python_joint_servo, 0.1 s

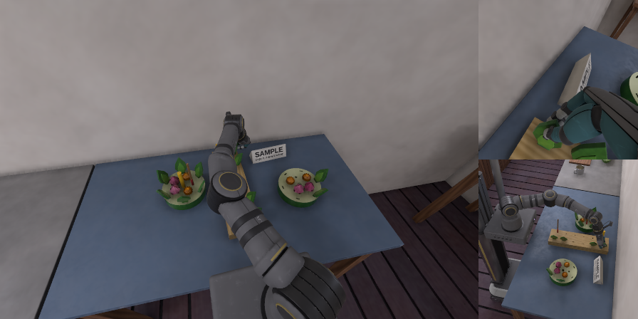R joints -31 83 -76 55 69 60 84, 689 -5 97, 42 37 -83, 0 -91 -41, 5, tips 13 28 106, 18 45 106, 3 46 106. Torso joints 593. Base. Camera 18 141 745, 66 -15 -74, -23 -97 0
arm.servo_j([-0.546, 1.443, -1.331, 0.952, 1.197, 1.041, 1.463])
arm.gripper.move(0.005)
arm.move_thumb(0.013, 0.028, 0.106)
arm.move_index(0.018, 0.045, 0.106)
arm.move_middle(0.003, 0.046, 0.106)
torso.move(0.593)
base.move(0.000, 0.000, 0.000)

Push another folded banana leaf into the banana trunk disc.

arm.servo_j([-0.551, 1.413, -1.337, 0.971, 1.187, 1.057, 1.442])
arm.gripper.move(0.000)
arm.move_thumb(0.013, 0.039, 0.102)
arm.move_index(0.017, 0.038, 0.104)
arm.move_middle(0.004, 0.046, 0.105)
